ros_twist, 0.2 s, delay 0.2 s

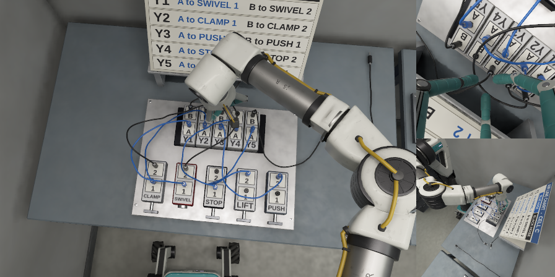R 645 -95 145, 19 -12 -97, 0 99 -12, 26, tips 0 -19 200, 17 10 200, -17 10 200. Base. Camera 310 -67 1083, 24 1 -97, 2 -100 -1

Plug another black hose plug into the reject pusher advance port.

twist: {linear: {x: -0.023, y: -0.017, z: 0.070}, angular: {x: 0.12, y: 0.26, z: 0.46}}
gripper: {position: 0.024}
thumb: {thumb_x: 0.000, thumb_y: 0.000, thumb_z: 0.000}
index: {index_x: 0.000, index_y: 0.000, index_z: 0.000}
middle: {middle_x: 0.000, middle_y: 0.000, middle_z: 0.000}
cmd_vel: {linear: {x: 0.000, y: 0.000}, angular: {z: 0.00}}
